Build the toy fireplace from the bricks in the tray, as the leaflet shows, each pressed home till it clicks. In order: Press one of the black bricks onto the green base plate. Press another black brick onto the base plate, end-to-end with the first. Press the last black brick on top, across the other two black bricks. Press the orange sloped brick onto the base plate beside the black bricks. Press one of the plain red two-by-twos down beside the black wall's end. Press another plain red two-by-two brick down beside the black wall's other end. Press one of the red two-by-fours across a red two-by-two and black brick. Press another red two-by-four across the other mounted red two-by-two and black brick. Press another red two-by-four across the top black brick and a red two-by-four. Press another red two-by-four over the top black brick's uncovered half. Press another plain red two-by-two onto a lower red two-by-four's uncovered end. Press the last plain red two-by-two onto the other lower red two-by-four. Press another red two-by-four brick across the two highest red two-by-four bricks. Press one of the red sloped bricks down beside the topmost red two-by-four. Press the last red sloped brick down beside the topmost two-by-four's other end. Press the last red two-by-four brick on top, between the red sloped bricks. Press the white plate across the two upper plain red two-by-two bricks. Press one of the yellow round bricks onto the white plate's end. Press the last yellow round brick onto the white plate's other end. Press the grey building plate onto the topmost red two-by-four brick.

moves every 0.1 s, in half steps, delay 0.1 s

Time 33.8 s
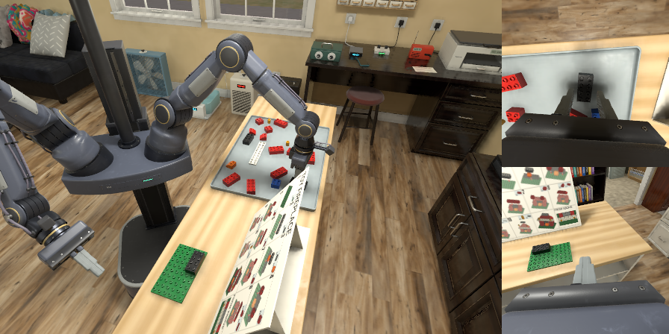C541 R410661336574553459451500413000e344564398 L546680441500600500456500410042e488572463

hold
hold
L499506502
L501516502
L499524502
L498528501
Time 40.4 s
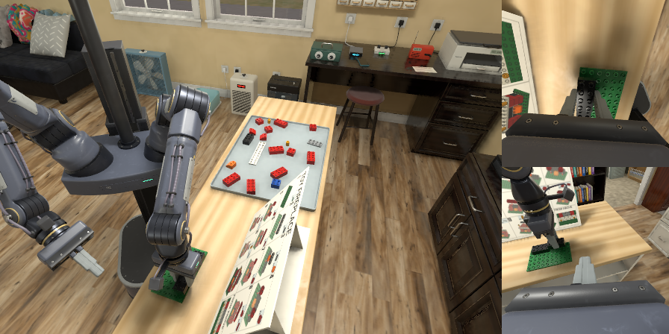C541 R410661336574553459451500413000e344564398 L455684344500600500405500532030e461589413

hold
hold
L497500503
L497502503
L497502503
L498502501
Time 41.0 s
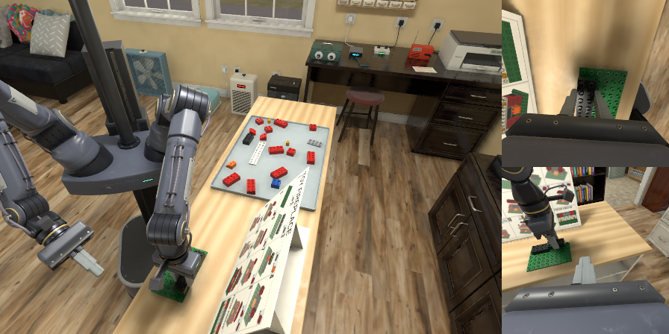C541 R410661336574553459451500413000e344564398 L455685344500600500405500532030e461589413

L499502502
hold
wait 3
L498500501
L498502501
L499502502
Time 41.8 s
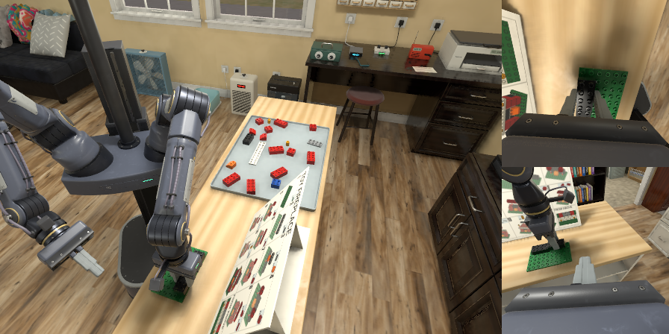C541 R410661336574553459451500413000e344564398 L455686344500600500405500532030e461589413

L499502502
L499504502
L499504502
L499508502
L499510502
L499512502
L499516502
L499518502
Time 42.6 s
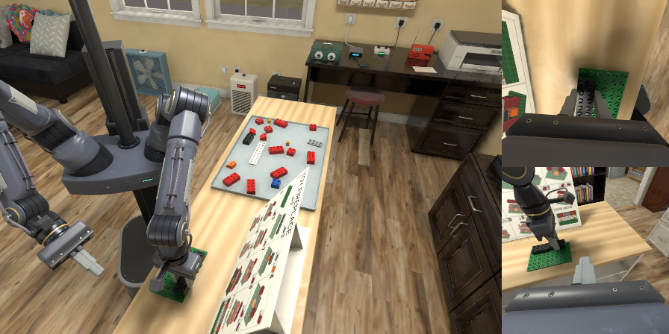C541 R410661336574553459451500413000e344565398 L455686344500600499405500532030e461589413

L499520502
L499522502
L499522502
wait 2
L499522502
L499524502
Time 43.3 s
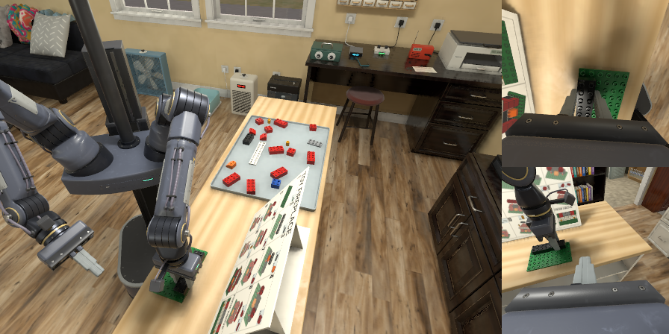C541 R410661336574553459451500413000e344565398 L455687344500600500405500532030e461590412

L499526502
hold
L499526502
hold
hold
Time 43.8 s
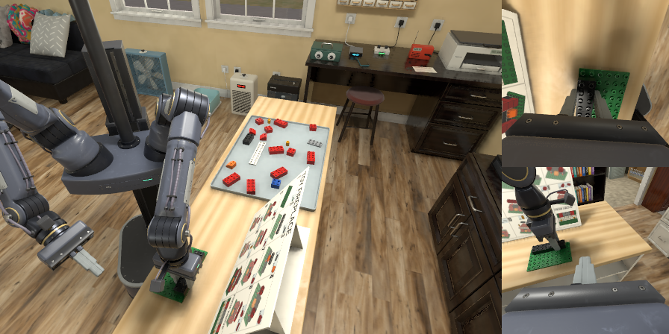C541 R410661336574553459451500413000e344565398 L455687344500600499405500532031e461590412

L499526502
L499528502
L499528502
L499528502
L499528502
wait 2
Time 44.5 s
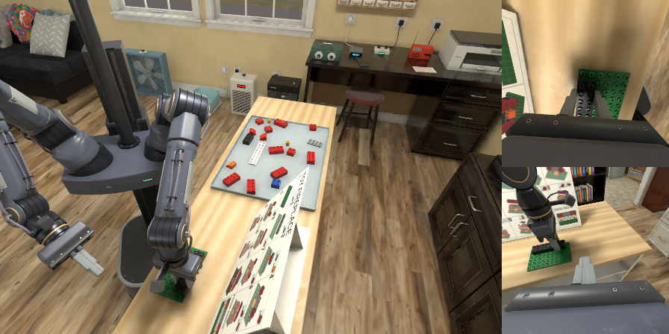C541 R410661336574553459451500413000e344565398 L455688344500600500405500532031e461591412

hold
L499520502
L499514502
L499508502
L501504502
L501498504
L501496504
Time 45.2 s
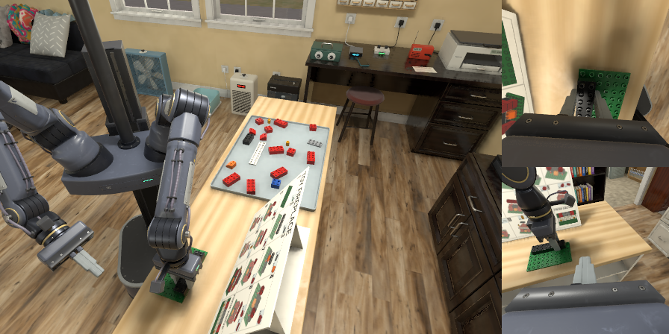C541 R410661336574553459451500413000e344565398 L455688344500600500405500532030e461590412

L499494504
hold
hold
hold
L500502500
L500504500
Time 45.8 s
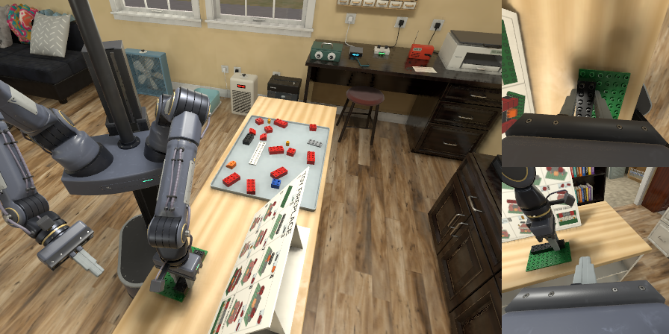C541 R410660336574553459451500413000e344564398 L455687344500600500405500532030e461590412

L499502502
hold
hold
L499500502500500500514
L499500502500500500512
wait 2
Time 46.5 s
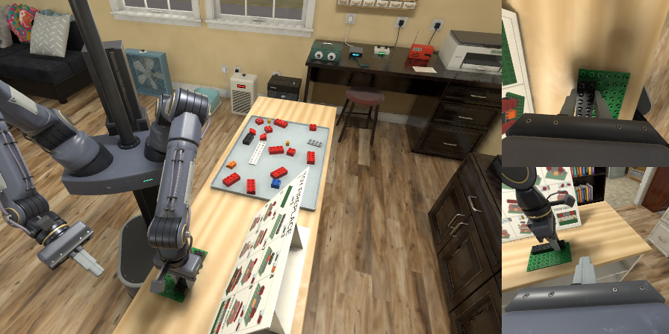C541 R410661336574553459451500413000e344564398 L455688344500600500405500532034e461590412

hold
hold
L499476502
L498450506
L501430517
L506426535
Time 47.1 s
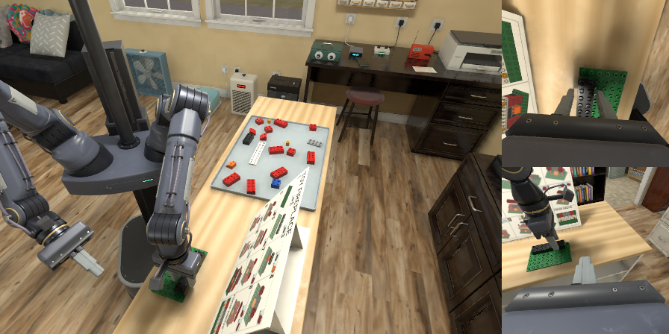C541 R410661336574553459451500413000e344564398 L455683344500600500405500532042e461587414

L512448562
L518478585502502501500
L524494597e532456566
L527498602
L527500602
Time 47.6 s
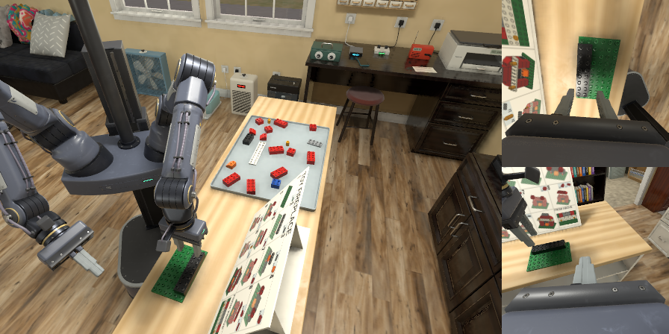C541 R410661336574553459452500413000e344564398 L459672362500600500406500533042e465573429

L523500601
L523500601
L524500599
L524498597500502500500
L524498597
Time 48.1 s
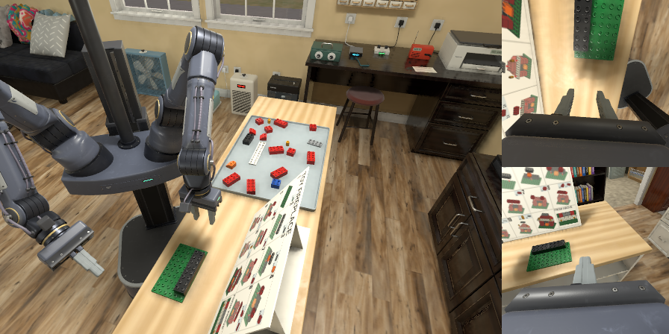C541 R410661336574553459452500413000e344565398 L466672389500600500406500533042e469563449

L524498599
L523498597
L523498597
L523498601
L524496599
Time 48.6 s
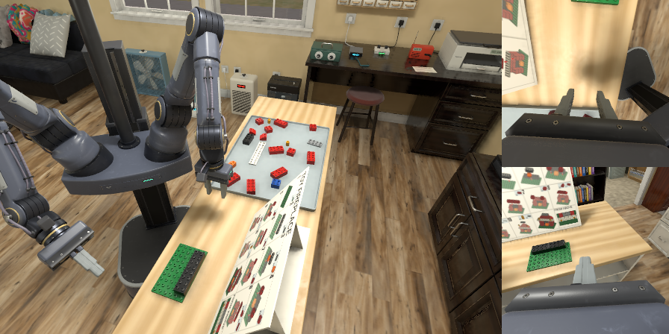C541 R410661336574553459452500413000e344565398 L473672416500600499406500534042e467556469

L526496600
L526498600502502501500
L524500597
L524500599
L524498599
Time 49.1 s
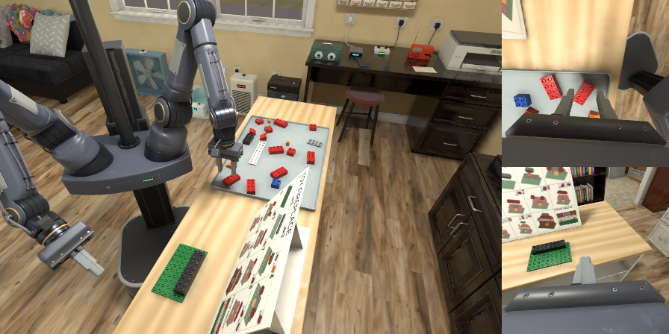C541 R410661336574553459452500413000e344565398 L480672443500600500406500535042e458552486

L522498599
L521500596
L524500599501502498500
L526500598
L526498598
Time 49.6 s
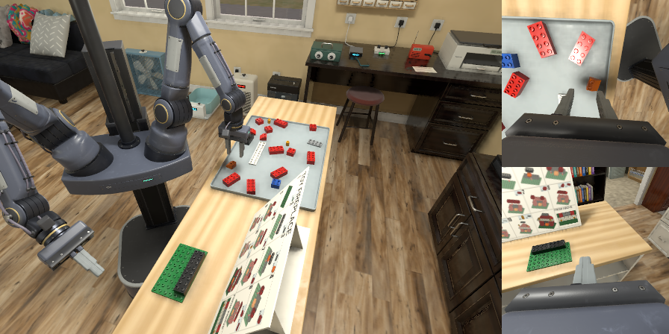C541 R410661336574553459452500413000e344565398 L486672469500600500406500535042e448549494

L524498597
L522498599
L524498599
L525498602502502501500
L525500596
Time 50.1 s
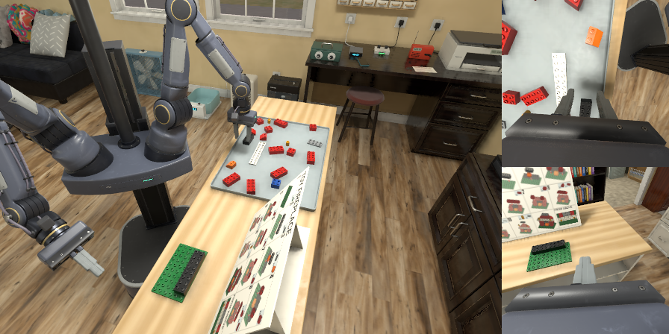C541 R410661336574553459452500413000e344565398 L493672496500600499406500535042e448549493

L520514577
L513530554
L504534526
L501530511
L499518502
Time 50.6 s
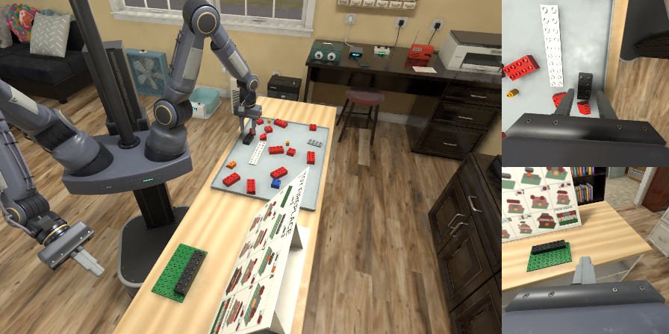C541 R410661336574553459451500413000e344565398 L498677513500600500407500536042e464554484

hold
hold
hold
hold
L498508501
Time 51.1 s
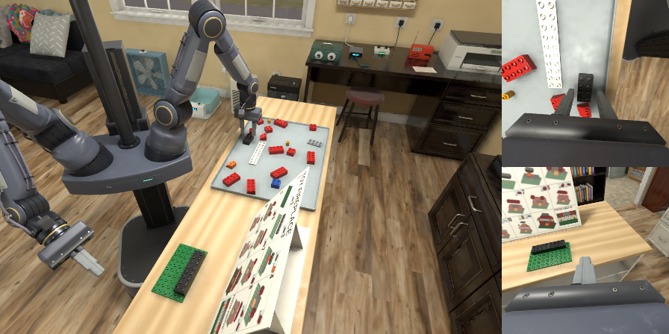C541 R410661336574553459451500413000e344565398 L498679513500600500407500536042e467555483

L498518501
L498526501
L498528501
L498524501
L498516501e512508508
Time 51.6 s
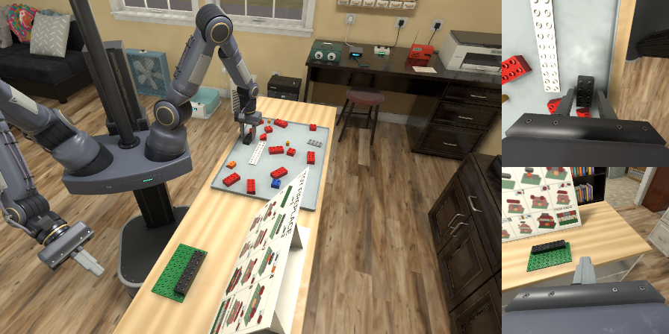C541 R410661336574553459451500413000e344565398 L498685513500600500407500536042e473559482

hold
hold
hold
hold
L498500501500500500460
L498500501500500500460
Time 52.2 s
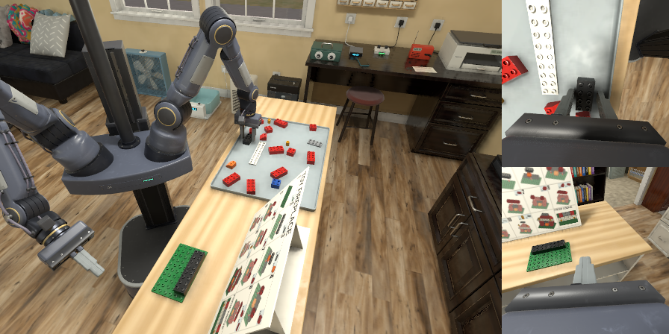C541 R410661336574553459451500413000e344565398 L498687513500600500407500536042e475560483

L498498501498500499460
L498498501498500499464
hold
hold
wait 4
L499474502
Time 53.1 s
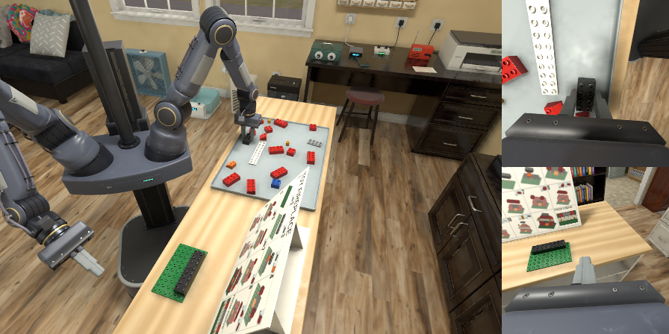C541 R410661336574553459451500413000e344565398 L497687513500600500407500536030e475560483

L499448498
L491432481
L488430459
L482456436
L476484415
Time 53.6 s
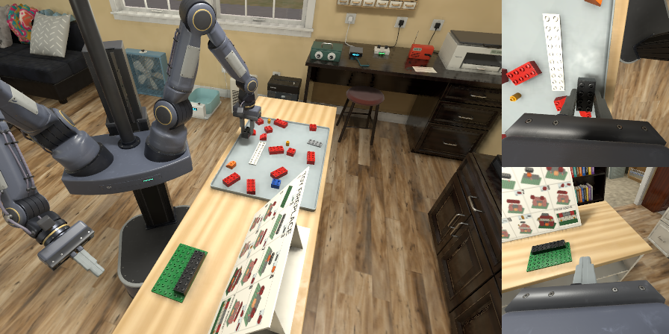C541 R410661336574553459451500413000e344565398 L497674508500600500407500537030e457551488

L474498402500498500500
L472498399500498500500
L472496399
L473496404
L474498402
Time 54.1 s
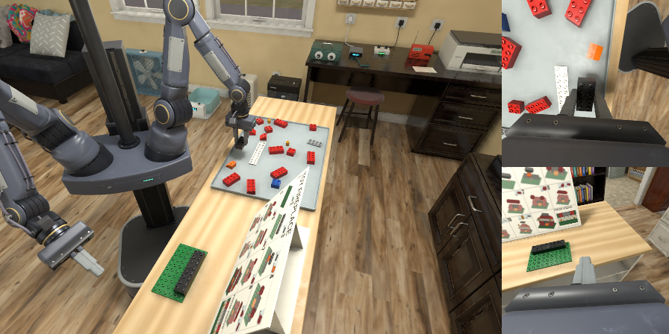C541 R410661336574553459451500413000e344565398 L490672483500600501407500536030e446549495

L474498402
L471498403498498501500
L470498401
L470496401
L471494403500498500500
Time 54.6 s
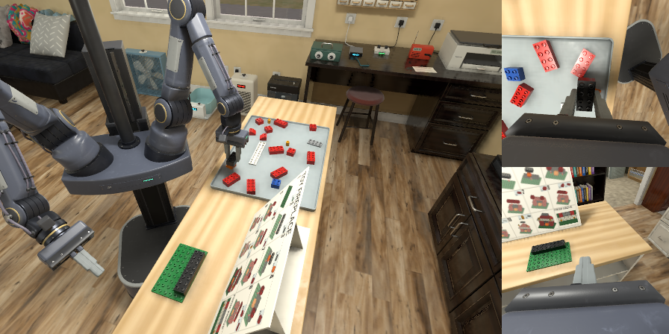C541 R410661336574553459451500413000e344565398 L483671456500600500407500536030e452550492

L472498406
L474500402498498501500
L474500402498498501500
L474500402
L474500400
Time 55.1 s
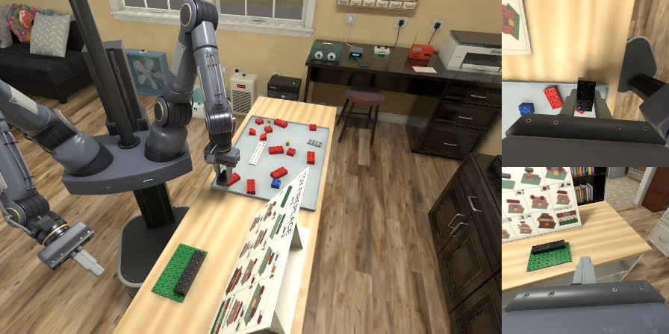C541 R410661336574553459451500413000e344565398 L476671429500600500406500534030e463553479

L475498398500498500500
L474500400
L476502403
L477500403
L477498403
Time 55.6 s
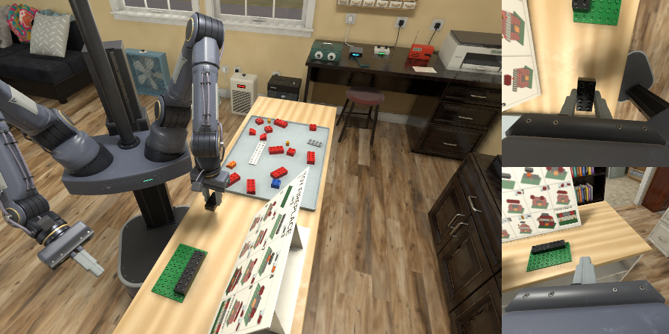C541 R410661336574553459451500413000e344565398 L470671401500600501406500533030e469559458

L475500404498498499500
L476500403
L476500403
L475498404
L474498402
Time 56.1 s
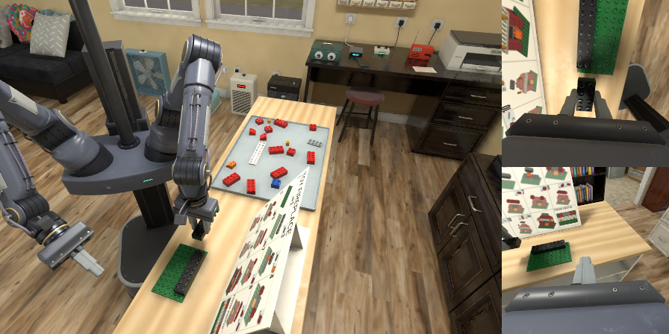C541 R410661336574553459451500413000e344565398 L464672374500600501405500532030e467568438

L476500409
L481514427
L487528452
L495534475
L498528493
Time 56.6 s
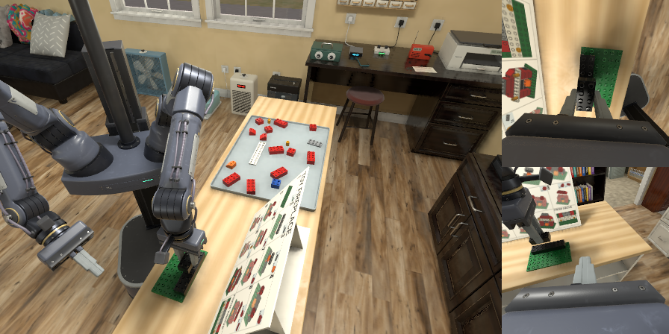C541 R410661336574553459451500413000e344564398 L458675352500600501405500533030e463579421

L499518502
hold
hold
L499498502500498500500
hold
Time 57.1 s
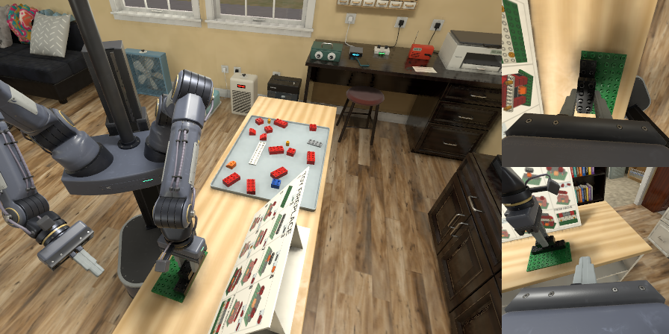C541 R410661336574553459451500413000e344564398 L458679351500600500405500532030e463582419

hold
L497500503
L497504503
L497506503
L499504502
L499502502
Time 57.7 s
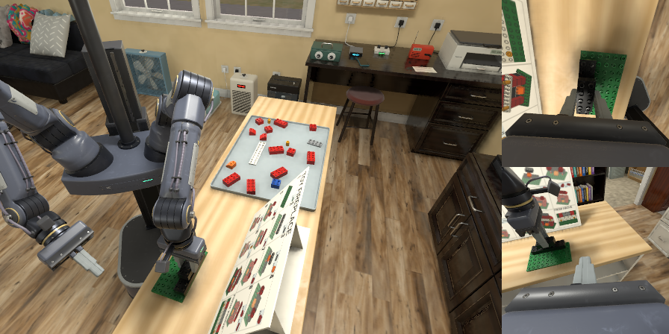C541 R410661336574553459451500413000e344565398 L457680351500600500405500532030e463582419

hold
hold
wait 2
L499500502
L499502502
L499502504
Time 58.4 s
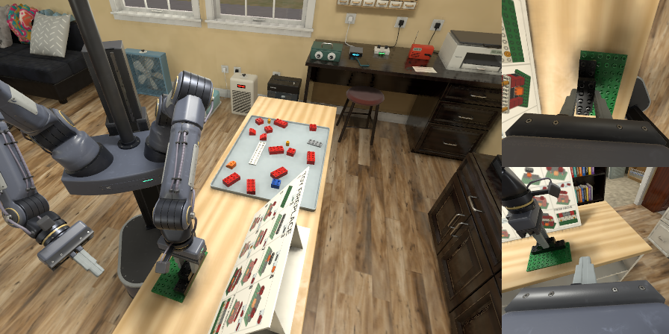C541 R410661336574553459451500413000e344564398 L457681351500600500405500532030e463582419

L499502504
L499502502
L498506501
L498508501
L498512501
L498516501
L499518502
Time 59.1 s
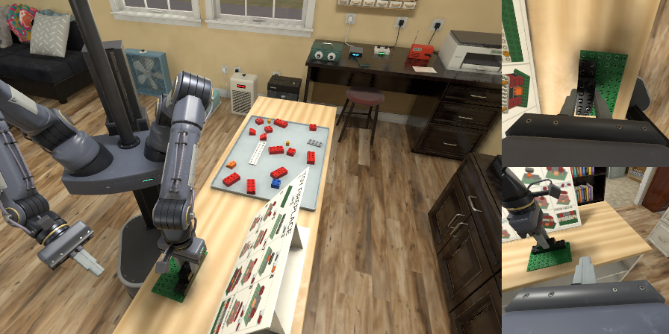C541 R410660336574553459452500413000e344565398 L457681352501600500405500532030e463582419

L499522502
L499526502
L499528502
hold
hold
hold
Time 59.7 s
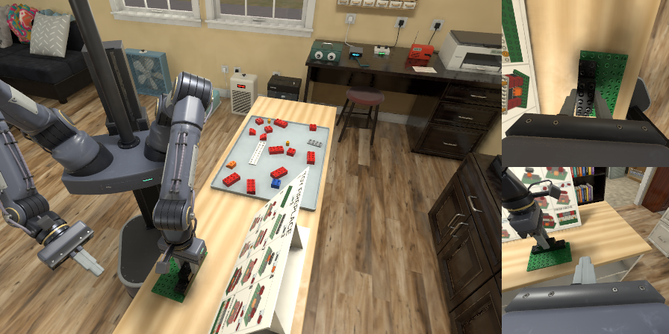C541 R410661336574553459451500413000e344565398 L457682351500600500405500532030e463583418

L499518502
L499512504
L499504502
L498500501
L499498502
L499498502
hold
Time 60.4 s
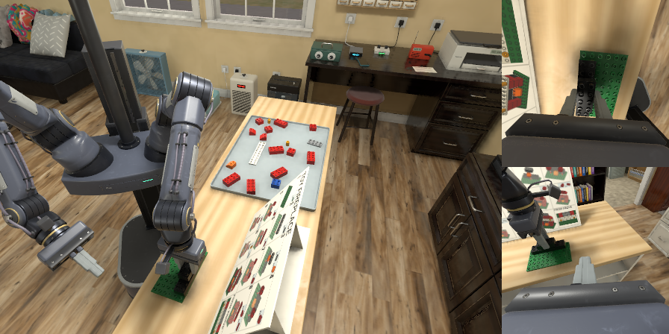C541 R410661336574553459451500413000e344565398 L457682351500600500405500532030e463582419

hold
L502498501
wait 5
L499500502
L499502502
hold
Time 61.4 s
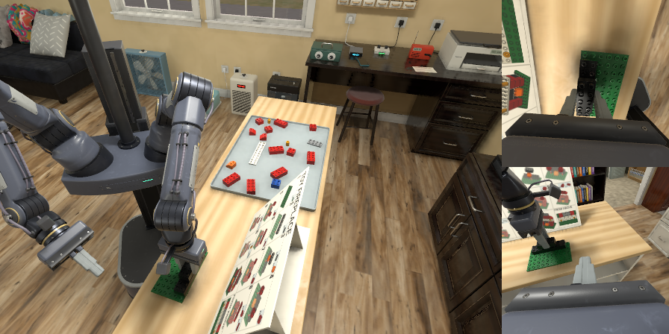C541 R410661336574553459451500413000e344564398 L458682351500600500405500532030e463583419

L499502502
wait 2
L499506502
L499508502
L498512501
L498514501
L498518501
L499520504
L499522504
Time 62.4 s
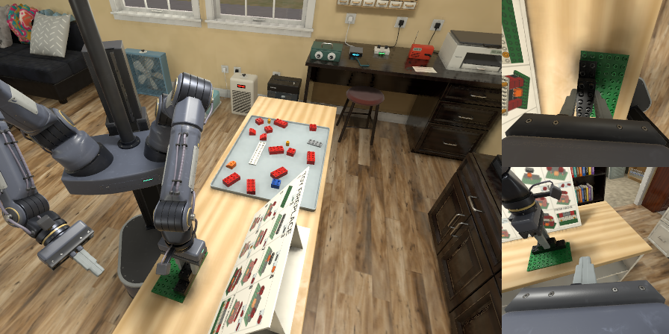C541 R410660336574553459452500413000e344565398 L458682351500600500405500532030e463583418

L499526502
hold
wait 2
L499516502
L499510502
L499504502e508506500
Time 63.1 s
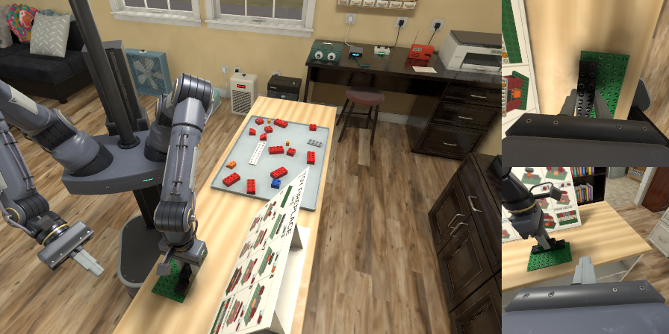C541 R410661336574553459451500413000e344565398 L458683351500600500405500532030e463584418

L499500502e508504500
L499496502
L499494502
hold
L498494501
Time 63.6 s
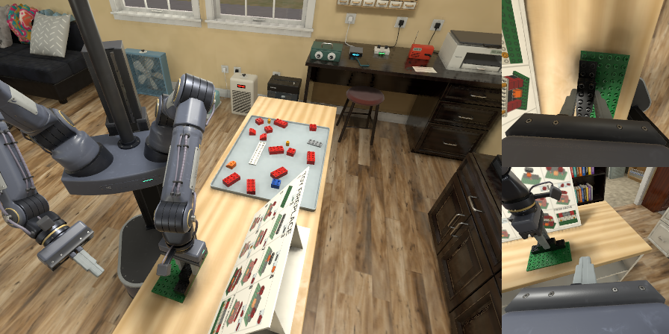C541 R410661336574553459451500413000e344564398 L458682351500600500405500532030e464584418

hold
hold
L499500502
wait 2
L499500502
hold
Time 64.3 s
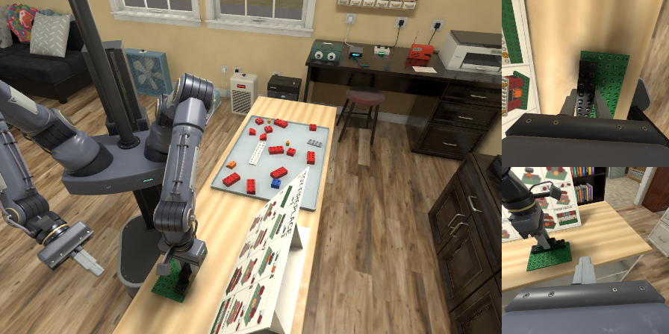C541 R410661336574553459451500413000e344564398 L458682351500600500405500532030e464583418

hold
L499498502500500500514
L499498502500500500512
hold
hold
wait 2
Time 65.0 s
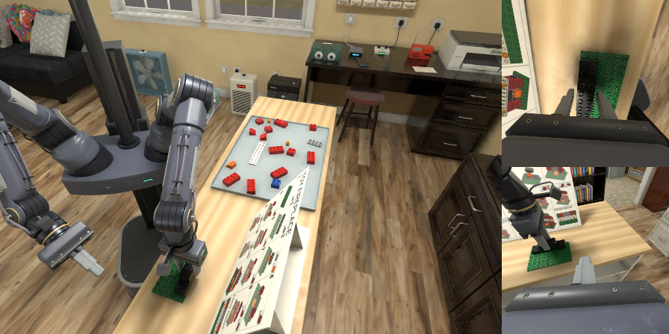C541 R410661336574553459451500413000e344564398 L458682351500600500405500532042e464583418

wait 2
L499476502
L500454508
L507448531498492499500
L515460561500482500500
L521474582500474500500
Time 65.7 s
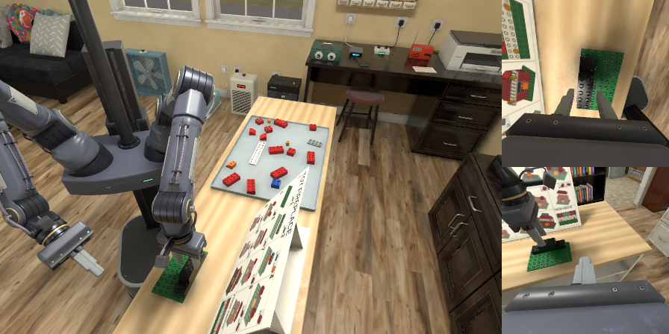C541 R410661336574553459451500413000e344564398 L458675354500600500404500530042e464578423

L520488592500470500500
L521496596500468500500
L522498599502468501500
L523498597502468501500
L521500596500470500500
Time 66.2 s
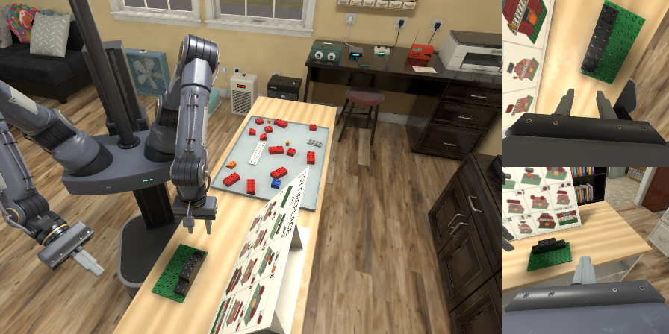C541 R410661336574553459452500413000e344564398 L464672378500600500400500502042e466565441

L520500598500468500500
L521500596500468500500
L521500594502470501500
L523500597502470501500
L524500597500468500500
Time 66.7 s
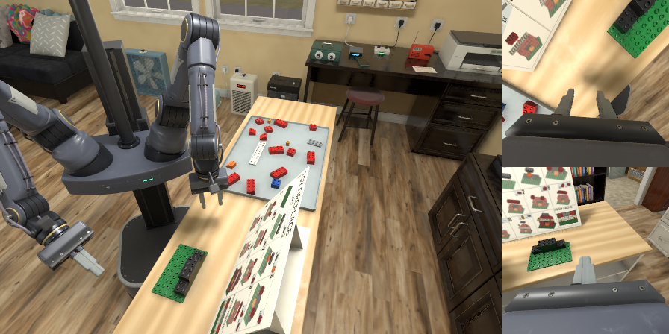C541 R410661336574553459452500413000e344564398 L470672404500600500404500473042e465557459

L523498597500468500500
L519498596502470501500
L516500599502470501500
L512498598500470500500
L511496600500468500500
